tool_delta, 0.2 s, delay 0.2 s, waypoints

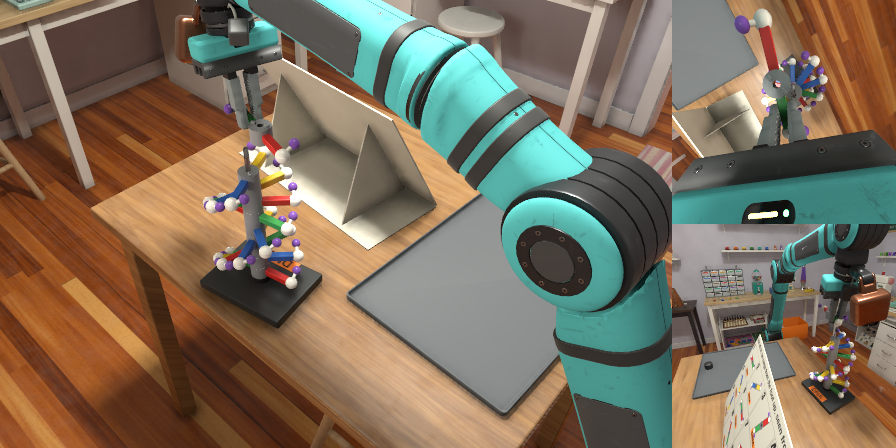R -123 447 733, 13 97 -21, -86 1 -51, 11. Camera 1524, 0 66 75, 100 0 0

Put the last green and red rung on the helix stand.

R475511508495500518489
